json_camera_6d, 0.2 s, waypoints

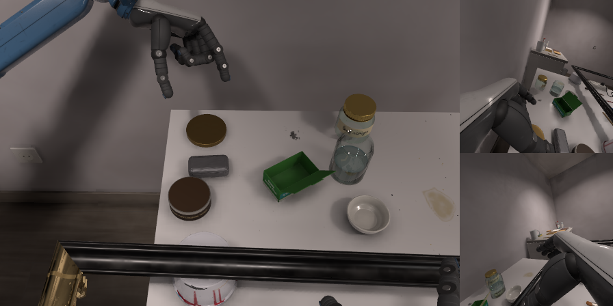R 210 182 578, 10 -35 93, 91 -34 -22, 136, tips 21 -15 175, 30 148 177, 6 149 178, -18 150 173, -40 147 146. L -71 -153 923, 29 95 10, -91 31 -27, 73, tips 22 -2 178, 22 -130 180, 9 -62 103, -14 -57 93, -30 -56 84. Camera 790, 0 -61 -80
{"right": {"position": [0.210, 0.182, 0.578], "rotation": [-0.393, -0.873, -0.289, 0.914, -0.337, -0.225], "gripper": 0.136, "thumb": [0.021, -0.015, 0.175], "index": [0.030, 0.148, 0.177], "middle": [0.006, 0.149, 0.178], "ring": [-0.018, 0.150, 0.173], "little": [-0.040, 0.147, 0.146]}, "left": {"position": [-0.071, -0.153, 0.923], "rotation": [0.286, 0.015, -0.958, -0.912, 0.311, -0.267], "gripper": 0.073, "thumb": [0.022, -0.002, 0.178], "index": [0.022, -0.130, 0.180], "middle": [0.009, -0.062, 0.103], "ring": [-0.014, -0.057, 0.093], "little": [-0.030, -0.056, 0.084]}}

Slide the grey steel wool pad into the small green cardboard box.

{"right": {"position": [0.210, 0.182, 0.577], "rotation": [-0.394, -0.872, -0.289, 0.914, -0.338, -0.226], "gripper": 0.136, "thumb": [0.021, -0.015, 0.175], "index": [0.030, 0.148, 0.177], "middle": [0.006, 0.149, 0.178], "ring": [-0.018, 0.150, 0.173], "little": [-0.040, 0.147, 0.146]}, "left": {"position": [-0.054, -0.106, 0.931], "rotation": [0.126, 0.153, -0.980, -0.986, 0.130, -0.106], "gripper": 0.079, "thumb": [0.022, 0.004, 0.177], "index": [0.022, -0.137, 0.178], "middle": [0.009, -0.062, 0.106], "ring": [-0.014, -0.057, 0.094], "little": [-0.030, -0.056, 0.085]}}
